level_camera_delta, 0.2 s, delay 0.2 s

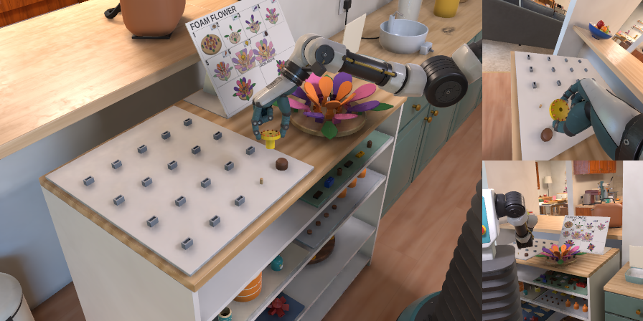R 57 652 997, -1 96 -26, -98 -6 -20, 29, tips 13 16 124, 16 74 126, 7 45 63, -10 43 56, -22 42 51. Base. Camera 774, -1 59 81, 100 2 0

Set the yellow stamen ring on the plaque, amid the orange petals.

R548467581475514503485t502514498i501484497m500499500r500500499l501499501 B500500500
